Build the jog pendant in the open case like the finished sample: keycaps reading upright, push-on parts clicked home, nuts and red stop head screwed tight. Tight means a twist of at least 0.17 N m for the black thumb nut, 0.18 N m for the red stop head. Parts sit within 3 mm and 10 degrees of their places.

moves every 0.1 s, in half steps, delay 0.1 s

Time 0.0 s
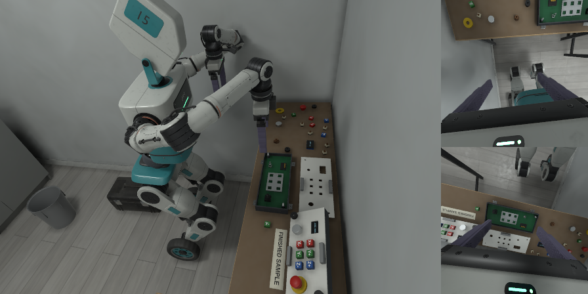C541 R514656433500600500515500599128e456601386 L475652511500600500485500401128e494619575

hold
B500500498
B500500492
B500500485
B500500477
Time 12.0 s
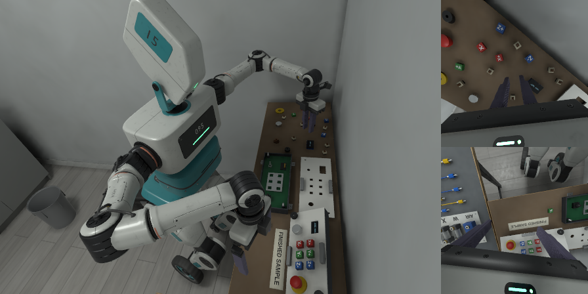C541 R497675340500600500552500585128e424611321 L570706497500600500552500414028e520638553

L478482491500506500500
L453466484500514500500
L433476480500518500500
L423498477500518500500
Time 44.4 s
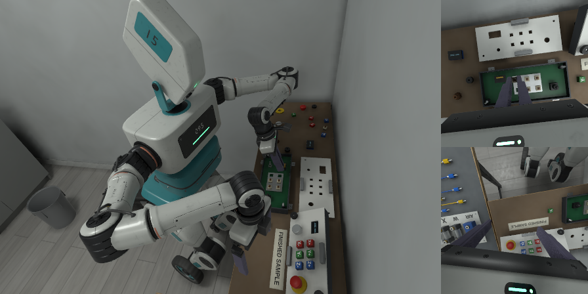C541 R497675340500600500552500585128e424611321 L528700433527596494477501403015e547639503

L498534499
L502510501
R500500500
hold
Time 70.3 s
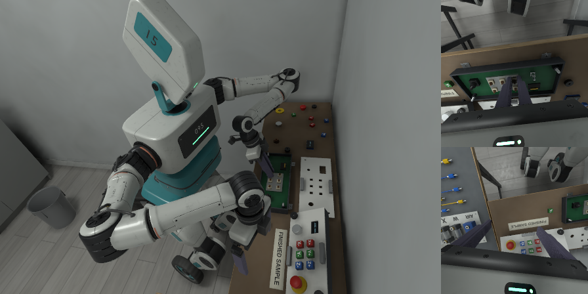C541 R496675340500600500552500585128e424611321 L519708435534593488523505597015e547639498

L502500501500500500500
hold
hold
hold
L500500500500500500500
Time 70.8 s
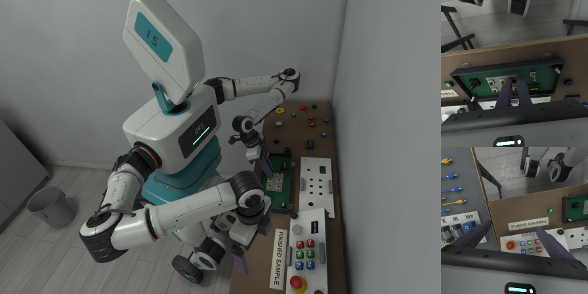C541 R497675340500600500552500585128e424611321 L519708435534593488523505597015e547639498

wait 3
L500500500500500500510
L500500500500500500507
hold
hold
L500494500
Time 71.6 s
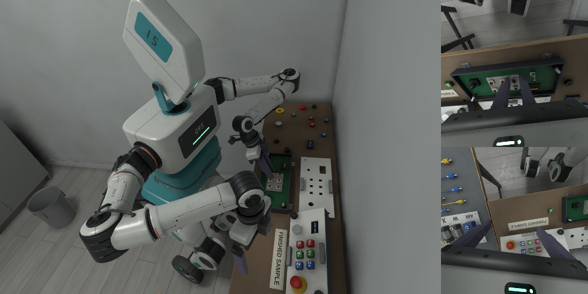C541 R497675340500600500552500585128e424611321 L519708435534593487523505597025e547639498

L504470501499498497500
L515450510500498500500
L543450538505500508500
L573462567509502516540
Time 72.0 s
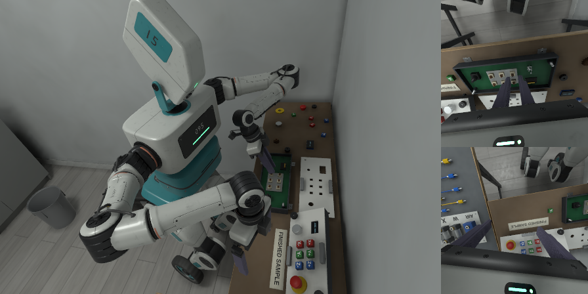C541 R496675340500600500552500585128e424611321 L521701437534593488522504597022e547636501

L590480582507502520540
L596492584505502519540
L598500585506502517540
L597506587509502516539
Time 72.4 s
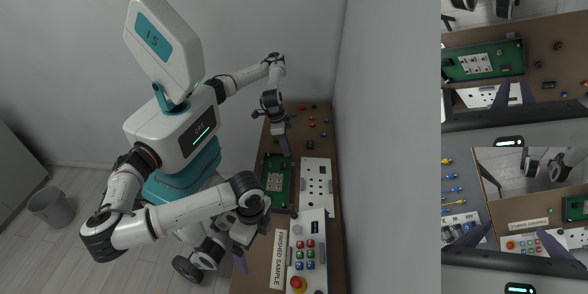C541 R497675340500600500552500585128e424611321 L541696455519598492523503597036e538635532

L597512587509504516500
L593518581508504514500
Re500500500 L579524567506502513500e488500515
L563530552506502511500
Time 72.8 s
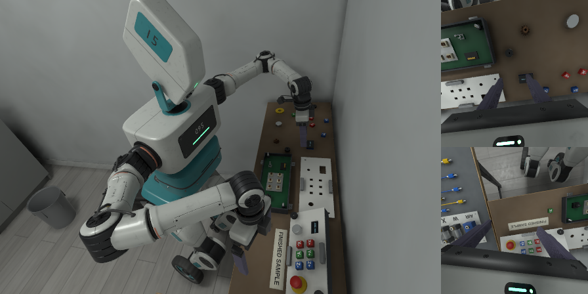C541 R497675340500600500552500585128e424611321 L561700473506600497524501597064e529637544

L541532533504502506500
L519534516503502503500
L507522505502500501500
L501510498
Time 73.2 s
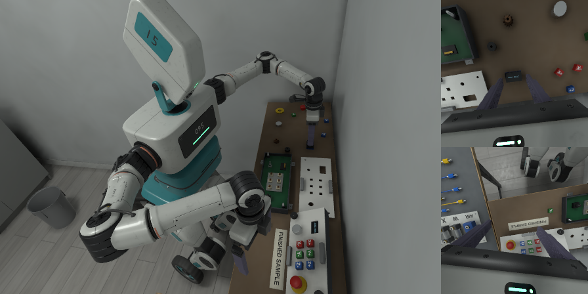C541 R497675340500600500552500585128e424611321 L569706479500600499525501597064e529637544

L498504499
hold
hold
L500502500
L499514497502502501500
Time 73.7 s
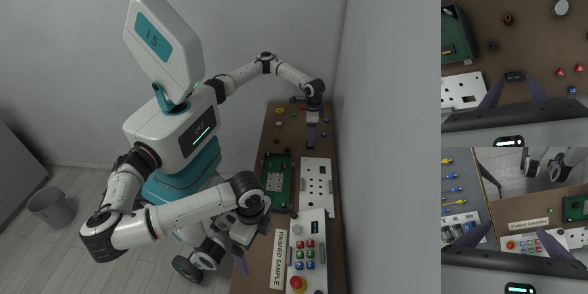C541 R497675340500600500552500585128e424611321 L569707479501600499525500597064e529638544

L498526495
L500530496500502500500
L501526498500502500476
L500516500
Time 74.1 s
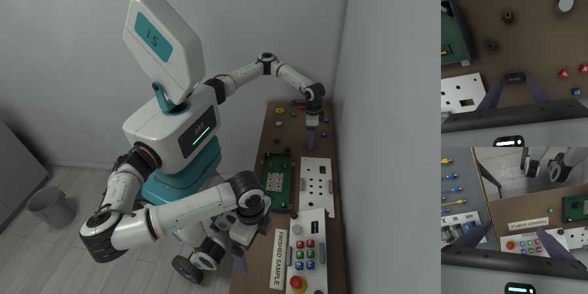C541 R497675340500600500552500585128e424611321 L569712479500600500526500596064e530639543

L500508500
hold
L500500500
hold
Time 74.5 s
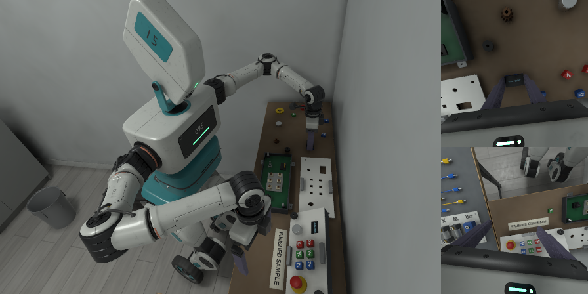C541 R497675340500600500552500585128e424611321 L569714479500600500527500596051e530639543

hold
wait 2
L500472500
L493442495
L465426474500498500500
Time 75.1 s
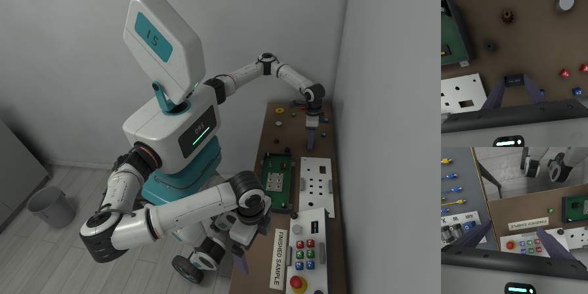C541 R497675340500600500552500585128e424611321 L569710479501600500527500596051e530639543

L433430451
L413450430502498501500e523482468
L406472416e533484453
L404490411499498502500e539488433
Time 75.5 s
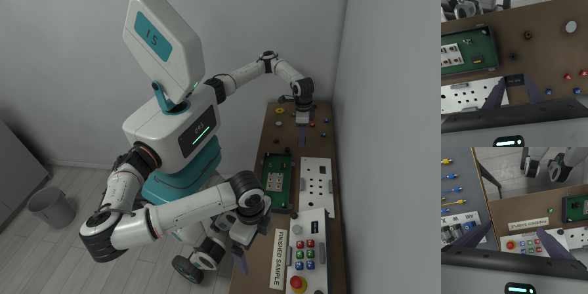C541 R497675340500600500552500585128e424611321 L554697466502600501525499597051e532636540

L407504413499498502500e539492427
L422520425499498502500
L441532443499498502500
L467540468
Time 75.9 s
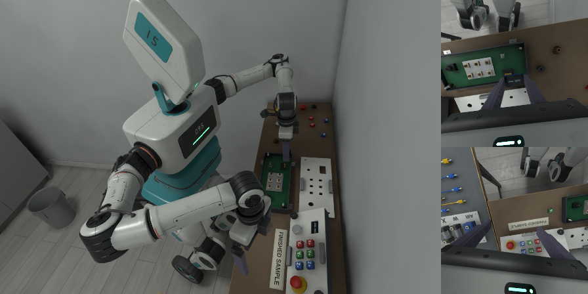C541 R497675340500600500552500585128e424611321 L535699449501600501524498597051e541634525

L489540489
L498526499
L499512502
hold
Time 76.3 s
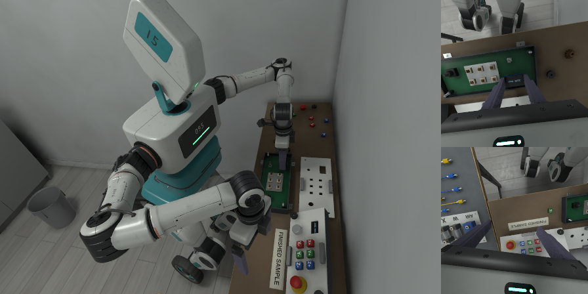C541 R497675340500600500552500585128e424611321 L533706446501600501524499597051e543637520

hold
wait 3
L503506499
L503512499
L500512500
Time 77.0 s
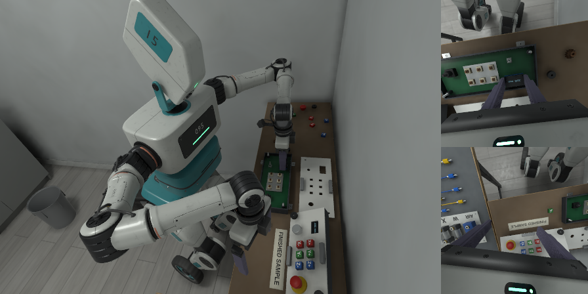C541 R497675340500600500552500585128e424611321 L533707446501600501524499597051e543637520

L500508500
L500506500
L500506500
L500504500
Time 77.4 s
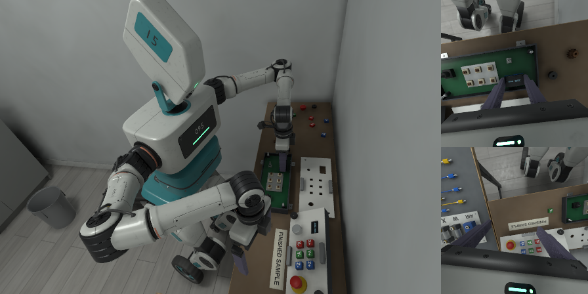C541 R497675340500600500552500585128e424611321 L533709446501600501524499597051e543638520

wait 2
L500510500
L500518500
L500522500
L500524500
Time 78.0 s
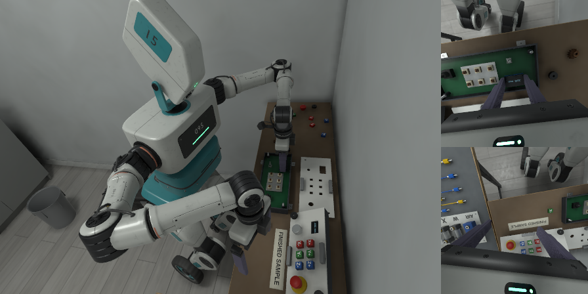C541 R496675340500600500552500585128e424611321 L533709446501600501524499597051e543638520

L502516501
L502506501
L500500500
L500494500
